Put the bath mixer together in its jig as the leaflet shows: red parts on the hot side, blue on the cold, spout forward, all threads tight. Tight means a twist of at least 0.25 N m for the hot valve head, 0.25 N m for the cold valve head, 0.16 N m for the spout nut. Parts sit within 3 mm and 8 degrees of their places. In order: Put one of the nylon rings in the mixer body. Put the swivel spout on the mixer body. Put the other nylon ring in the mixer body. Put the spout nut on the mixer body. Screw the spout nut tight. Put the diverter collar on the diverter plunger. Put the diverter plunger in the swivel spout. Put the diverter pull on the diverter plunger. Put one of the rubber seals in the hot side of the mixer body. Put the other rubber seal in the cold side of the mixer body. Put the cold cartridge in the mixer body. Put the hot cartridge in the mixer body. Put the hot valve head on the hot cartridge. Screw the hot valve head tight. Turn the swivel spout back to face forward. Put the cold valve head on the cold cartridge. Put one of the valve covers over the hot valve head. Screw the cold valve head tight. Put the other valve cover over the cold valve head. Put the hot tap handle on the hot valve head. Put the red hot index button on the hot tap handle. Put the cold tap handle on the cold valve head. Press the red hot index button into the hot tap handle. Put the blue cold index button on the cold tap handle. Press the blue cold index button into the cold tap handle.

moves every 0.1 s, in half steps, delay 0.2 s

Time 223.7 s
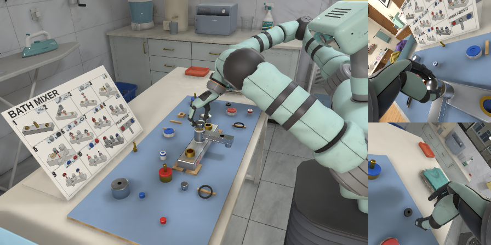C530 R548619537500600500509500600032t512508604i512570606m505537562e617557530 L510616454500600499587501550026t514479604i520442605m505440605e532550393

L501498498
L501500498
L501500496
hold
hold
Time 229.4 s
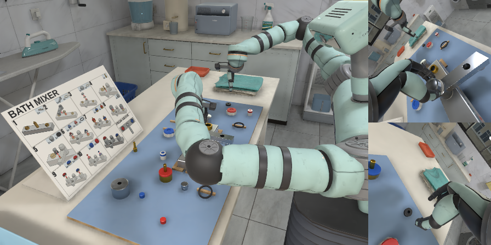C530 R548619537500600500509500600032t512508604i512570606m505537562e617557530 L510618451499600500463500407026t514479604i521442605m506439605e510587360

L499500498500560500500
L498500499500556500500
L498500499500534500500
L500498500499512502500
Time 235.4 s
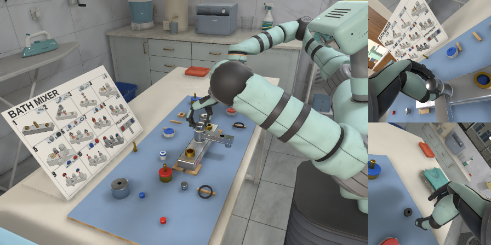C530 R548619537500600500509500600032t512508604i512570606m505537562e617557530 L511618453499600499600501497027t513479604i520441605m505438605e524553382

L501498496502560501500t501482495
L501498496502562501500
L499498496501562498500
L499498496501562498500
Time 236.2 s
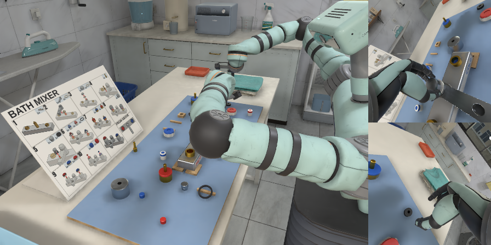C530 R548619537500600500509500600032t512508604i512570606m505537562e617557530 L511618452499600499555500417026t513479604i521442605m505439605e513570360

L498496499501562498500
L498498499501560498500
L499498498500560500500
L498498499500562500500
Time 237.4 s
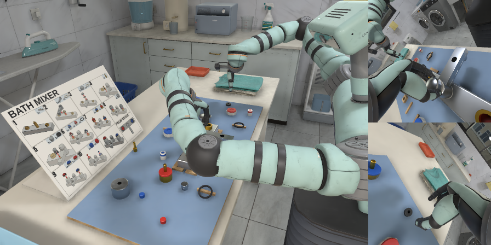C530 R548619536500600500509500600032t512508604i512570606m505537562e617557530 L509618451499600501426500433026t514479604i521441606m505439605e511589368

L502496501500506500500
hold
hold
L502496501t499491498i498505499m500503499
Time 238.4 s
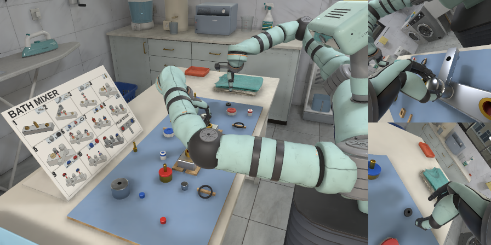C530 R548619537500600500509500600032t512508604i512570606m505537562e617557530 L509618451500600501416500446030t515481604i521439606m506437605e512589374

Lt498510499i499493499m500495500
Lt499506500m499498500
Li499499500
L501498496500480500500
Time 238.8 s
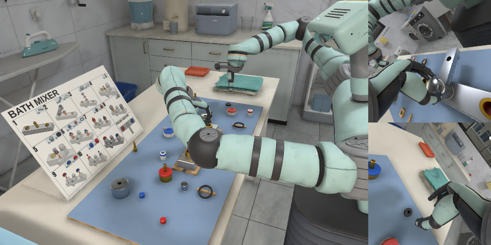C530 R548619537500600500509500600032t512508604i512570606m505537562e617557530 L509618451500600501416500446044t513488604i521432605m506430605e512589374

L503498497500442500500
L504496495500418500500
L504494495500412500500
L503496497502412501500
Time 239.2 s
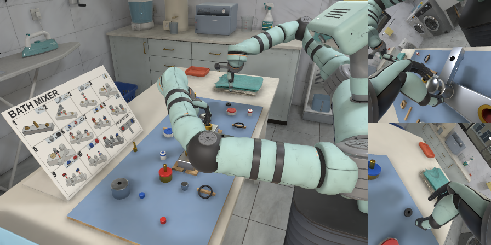C530 R548619537500600500509500600032t512508604i512570606m505537562e617557530 L510618451499600500435499424046t513490604i520431605m505431605e510588365

L502498501502410501500
L504496501502410501500
L504496499502412501500
L502496499502412501500
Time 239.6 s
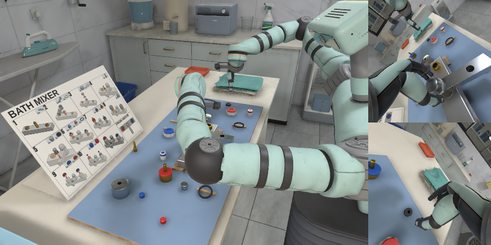C530 R548619536500600500509500600032t512508604i512570606m505537562e617557530 L510618451499600499489499401046t513490604i520431605m505431605e510583357

L502496501500412500500
L504496501500410500500
L504496501500410500500
L502496501500410500500
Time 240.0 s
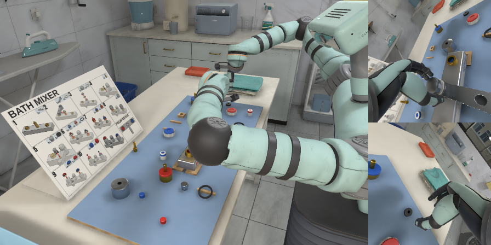C530 R548619536500600500509500600032t512508604i512570606m505537562e617557530 L511618452500600499561499421046t513490604i520431605m505431605e513568361

L500496500499410502500
L501496498499410502500
L502496499498410501500
L502496499498410501500
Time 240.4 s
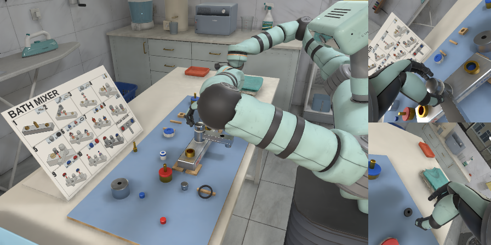C530 R548619537500600500509500600032t512508604i512570606m505537562e617557530 L511618453500600500598500478046t513490604i520431605m505431605e521556377

L502496499498412499500
L502496499500432500500
L502496499499468502500
hold
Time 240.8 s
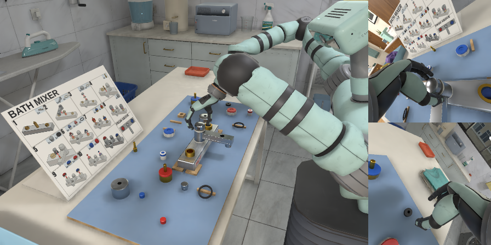C530 R548619537500600500509500600032t512508604i512570606m505537562e617557530 L510618454500600500593500537046t513490604i520431605m505431605e530551390

hold
L501496496500500500500
L502496499t500494500i500505500m500505500
hold
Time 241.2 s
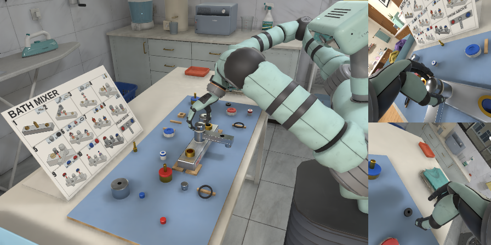C530 R548619537500600500509500600032t512508604i512570606m505537562e617557530 L510618454500600500587500550046t513490604i520431605m505431605e533550394

Li500505500m500505500
Lt500496500i500505500m500505500
Lt500496500i500505500
Lt500496500i500505500m500499500
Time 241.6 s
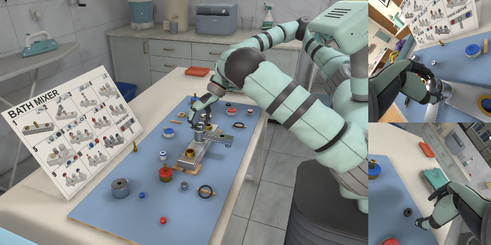C530 R548619537500600500509500600032t512508604i512570606m505537562e617557530 L511618454500600500587501550037t513485604i520436605m505436605e533550394

Lt500496500i499500500
Lt500496500i500499500
Lt500501500i500501500
Lt500496499i500505499m500503499
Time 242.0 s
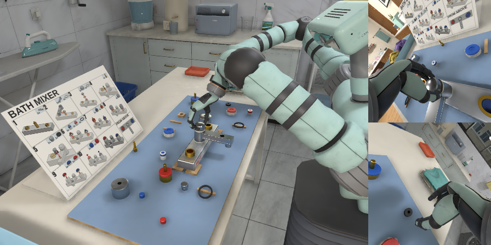C530 R548619537500600500509500600032t512508604i512570606m505537562e617557530 L510618454500600500587500550031t513481605i520439605m505436605e533550394

Lt500492498i499506499m500505499
hold
Lt500491498i499506499m500504499
Lt500490498i499507499m500505499
L501498496500514500500t500489498
L501498496500538500500t500488497i499508498m500506499
L503498497501556498500
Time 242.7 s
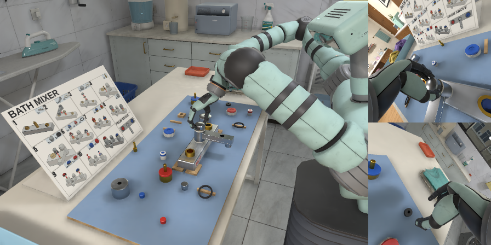C530 R548619537500600500509500600032t512508604i512570606m505537562e617557530 L510618454500600500587500550028t513479604i520440605m505437605e533550394

L502498494501562498500t500486496i499508498
L502498494500562500500t501485496i499509498m500507498
L502498494500562500500t501482495i499510498m500508498
L502498494500562500500
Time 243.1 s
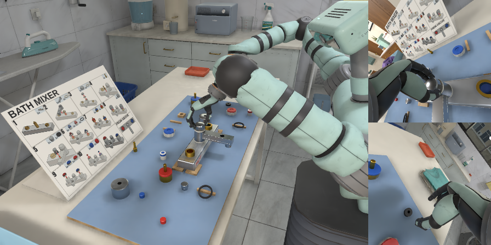C530 R548619537500600500509500600032t512508604i512570606m505537562e617557530 L511618453500600499600500509027t514479604i520441605m505438605e524553382

L501498496501560498500t500483495
L501498496501562498500
L499498496502562501500
L499498496502562501500
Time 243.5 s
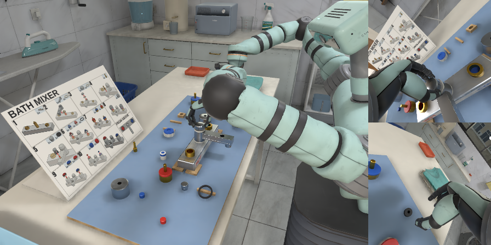C530 R548619537500600500509500600032t512508604i512570606m505537562e617557530 L511618453500600499593500462026t514479604i520441605m505439605e517561370

L499498496501562498500
L499498496501562498500
L497498495501560498500
L497498497500560500500
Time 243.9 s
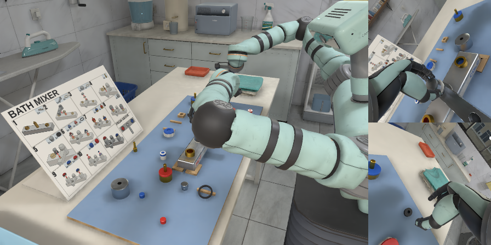C530 R548619537500600500509500600032t512508604i512570606m505537562e617557530 L511618452499600499569500428026t514479604i520441605m505439605e513568362

L497498497500562500500
L499498498501562498500t498483495m500506498
L499498498501562498500
L499498498501562498500
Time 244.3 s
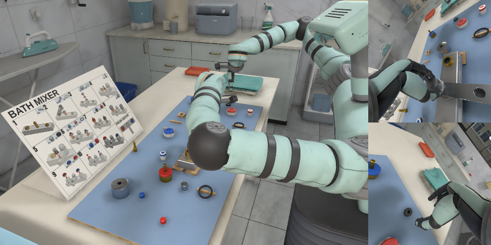C530 R548619537500600500509500600032t512508604i512570606m505537562e617557530 L511618451499600499529500404026t515479604i520441605m505439605e511576356

L499498498501562498500
L498498499500562500500
L498498499500562500500
L499498498501562498500
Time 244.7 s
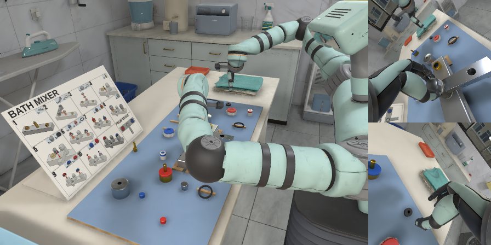C530 R548619537500600500509500600032t512508604i512570606m505537562e617557530 L511618451500600500481500402026t514479604i520441605m505439605e510584357

L498498499500562500500t497482495
L498498499500562500500
L500498500500562500500
L499498502500548500500
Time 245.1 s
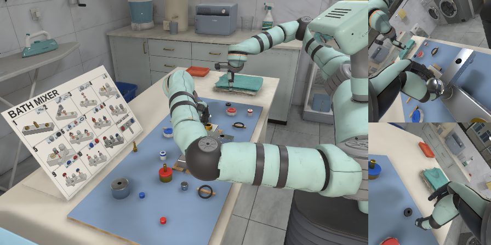C530 R548619537500600500509500600032t512508604i512570606m505537562e617557530 L510618451499600501439500421026t514479604i520441605m505439605e510588365

L499498502500522500500
hold
hold
Lt499491498i499505499m500504499
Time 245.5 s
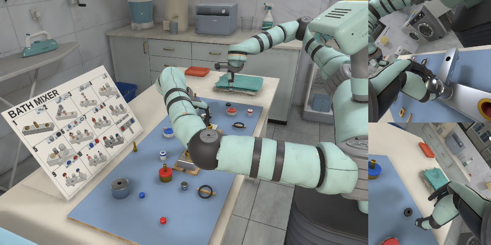C530 R548619536500600500509500600032t512508604i512570606m505537562e617557530 L509618451500600501416501446026t513478604i520441605m505438605e512589374

Lt501500500i500501500m500501500
Lt500501500i500499500m500499500
Lt499501500i500498500m500498500
Lt499501500i500498500m500497500
Lt499502500i500498500m500497500
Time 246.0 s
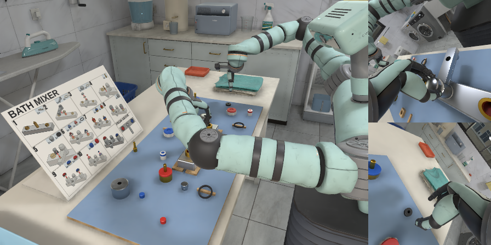C530 R548619537500600500509500600032t512508604i512570606m505537562e617557530 L509618451500600501416500446029t515480605i521440606m505438605e512589374

Lt499510500i499492500m500493500
Lt498511499i499493499m500495500
Lt499507499m500498500
Lt499502500i500499500
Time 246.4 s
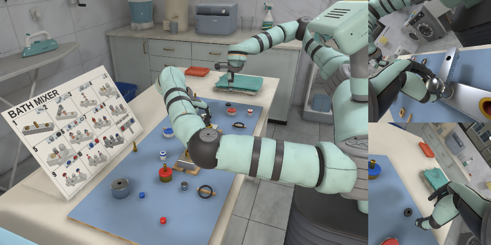C530 R548619537500600500509500600032t512508604i512570606m505537562e617557530 L509619451500600501416500446041t514487605i520433606m505432605e512589374

L503498497500480500500t500499500
L503498497498444499500
L501496496500418500500
L504496495502412501500e493480433
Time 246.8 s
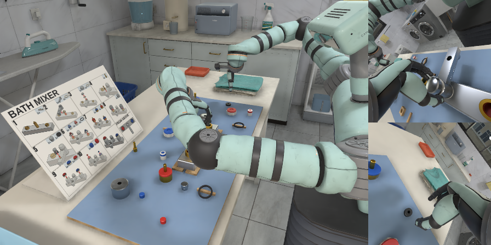C530 R548619537500600500509500600032t512508604i512570606m505537562e617557530 L509619451500600501420500440047t513491604i520431605m505431605e512589373

L505496497502412501500
L502496499502410501500
L502496499502410499500
L504496499502410499500
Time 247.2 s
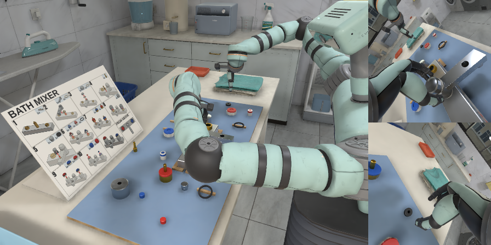C530 R548619536500600500509500600032t512508604i512570606m505537562e617557530 L510619451499600499480499402046t513490604i520431605m505431605e510582357

L504496499500412500500
L502496501500412500500
L502496501500410500500
L502496501499410502500
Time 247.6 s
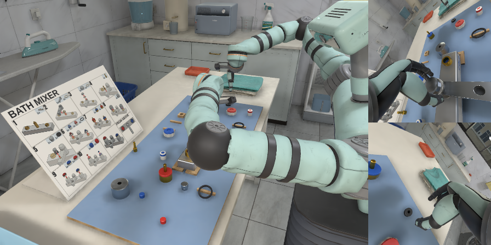C530 R548619537500600500509500600032t512508604i512570606m505537562e617557530 L511619451500600499539499408046t513490604i520431605m505431605e512572356

L502496501499410502500
L502496501499410502500
L502496501499410502500
L502496499498410501500
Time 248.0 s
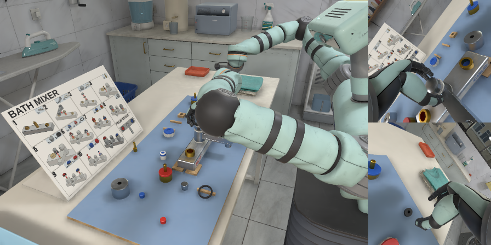C530 R548619537500600500509500600032t512508604i512570606m505537562e617557530 L511619452500600500589500454046t513490604i520431605m505431605e517561368

L502496499498410499500
L501496498500410500500
L501496498498430501500
L504494499498468499500
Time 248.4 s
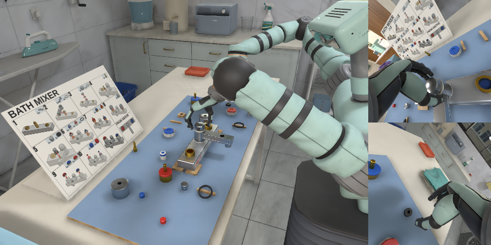C530 R548619537500600500509500600032t512508604i512570606m505537562e617557530 L511619454500600500596500529046t513490604i520431605m505431605e530550390

hold
L501496496500500500500
L501498496
Lt500495500i500505500m500505500
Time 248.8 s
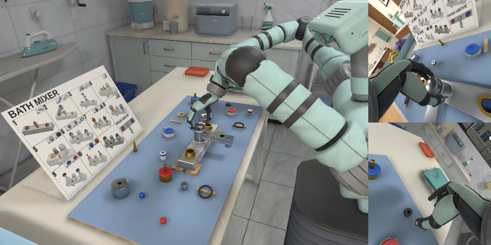C530 R548619537500600500509500600032t512508604i512570606m505537562e617557530 L510619454500600500587500550046t513490604i520431605m505431605e533549394

hold
Lt500495500i500505500m500505500
Lt500496500i500505500m500505500
Lt500496500i500505500m500505500
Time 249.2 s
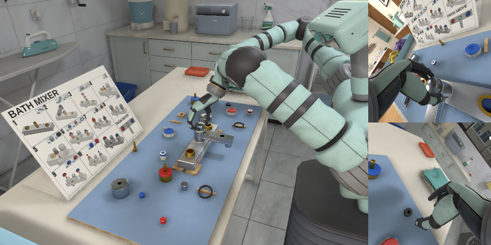C530 R548619537500600500509500600032t512508604i512570606m505537562e617557530 L510619454500600499587500550038t513486604i520435605m505435605e533549394

Li500506500m500499500
Lt500496500i500503500m500499500
Li499500500
Lt500501500i499503499
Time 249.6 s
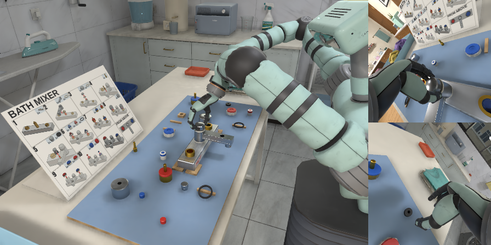C530 R548619537500600500509500600032t512508604i512570606m505537562e617557530 L510619454500600499587500550031t513483604i520440606m505437605e533549394

Lt500494499i499507499m500504499
L501498496500514500500t501487497i499510498m500508498
L503498497500540500500t501482495i499512497m500509497
L504496495500556500500t501486496i499510497m500506498
L504496495500560500500t501485496i499511497m500507498
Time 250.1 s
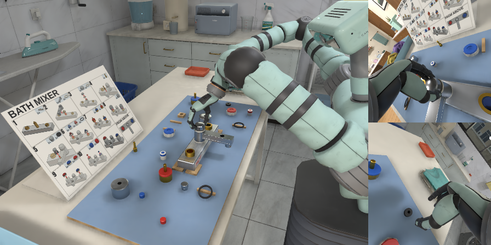C530 R548619537500600500509500600032t512508604i512570606m505537562e617557530 L510619454500600499591500542028t513480604i520441606m505439605e533549393

L503496497500562500500t500484496
L501496496502562501500
L502496494502562499500
L502496494501562498500
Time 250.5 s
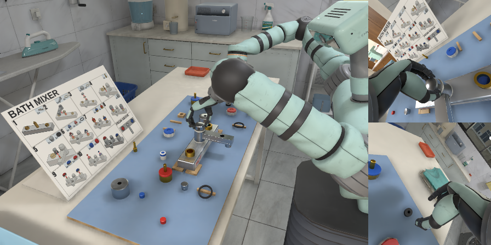C530 R548619537500600500509500600032t512508604i512570606m505537562e617557530 L511619453500600499600500497027t514480604i521441605m505439605e525552382

L501498496500562500500
L502498494500562500500
L500496494500562500500
L499496496500562500500
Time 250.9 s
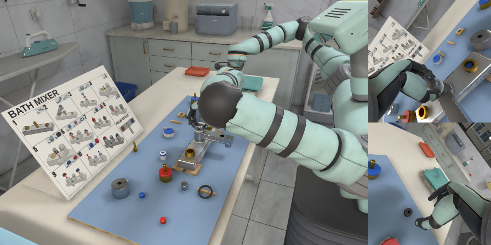C530 R548619537500600500509500600032t512508604i512570606m505537562e617557530 L511619452499600499584500446027t514479604i521441605m505439605e516562367

L499498496502562499500
L499498496502562499500
L499496496500562500500
L497496495500562500500
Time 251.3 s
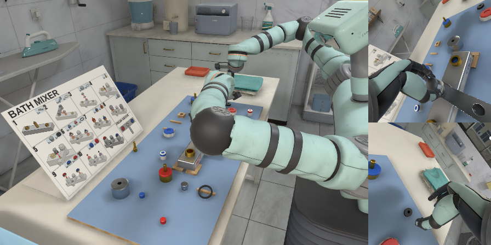C530 R548619537500600500509500600032t512508604i512570606m505537562e617557530 L511619452499600500555500417027t514480604i521442605m505439605e513568360

L497498495501562498500
L499496496501562498500
L499496498500562500500
L499498498500562500500
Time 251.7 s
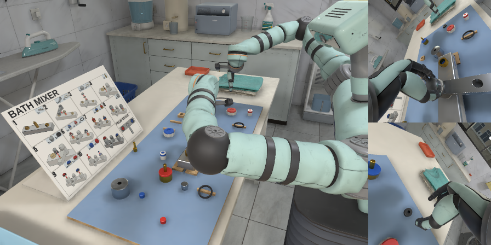C530 R548619537500600500509500600032t512508604i512570606m505537562e617557530 L511619451499600500505500400026t514480604i521442605m505439605e511578355

L499498498501562498500
L499496498501562498500
L499496498500562500500
L499498498500562500500
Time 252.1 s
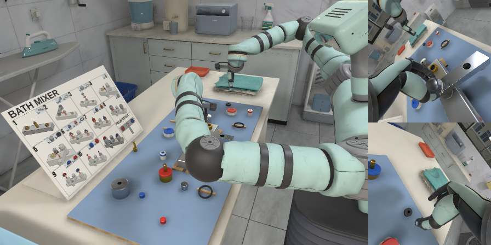C530 R548619537500600500509500600032t512508604i512570606m505537562e617557530 L510619451499600500459500409026t514480604i521442605m505439605e510585360

L499498498500562500500
L498498499500562500500
L498496499500548500500
L500496500500522500500t498484495
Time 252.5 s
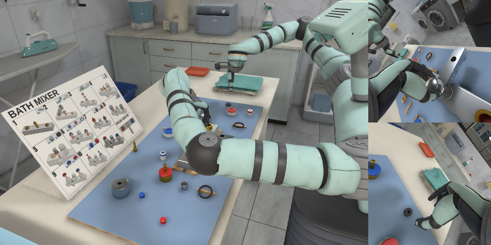C530 R548619537500600500509500600032t512508604i512570606m505537562e617557530 L510619451499600501425500433026t514479604i521442605m505439605e511588368

hold
L501496498
hold
Lt499492498i499505499m500504499
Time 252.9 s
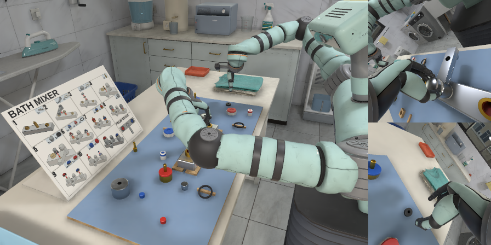C530 R548619536500600500509500600032t512508604i512570606m505537562e617557530 L509619451500600501416500446026t514479604i521441605m505439605e512588374

Lt501500500i500500501m500501500
Lt500501500i500499500m500499500
Lt500501500i500499500m500498500
Lt500502500i500498499m500498500
Lt500503500i500498500m500497500
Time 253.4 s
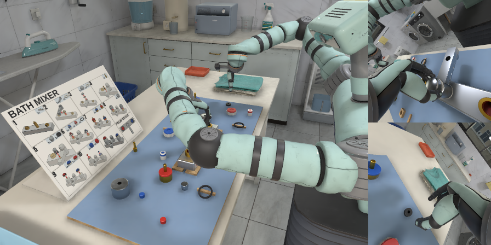C530 R548619537500600500509500600032t512508604i512570606m505537562e617557530 L509619451500600501416500446030t515481604i521439606m505437605e512588374

Lt499509500i499491499m500493500
Lt498508500i499493500m500495500
Lm500498500
Lt499502500
L503498497500480500500
